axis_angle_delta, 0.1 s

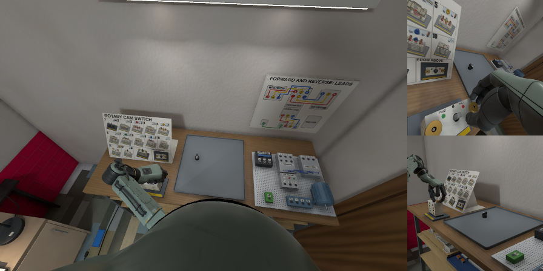R 401 337 109, 0 0 -100, 65 -76 0, 31, tips 20 31 149, 31 81 150, 8 81 150, -13 48 79. Base. Camera 103 16 952, 60 13 -79, 21 -98 0

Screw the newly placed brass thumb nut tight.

position: -0.1 0.0 0.0; rotation: 0.00 0.00 1.00 1.3; gripper: 3.0; thumb: 0.0 0.0 0.0; index: 0.0 0.0 0.0; middle: 0.0 -0.1 0.0; ring: 0.0 0.0 0.0
base: 0.0 0.0 0.0
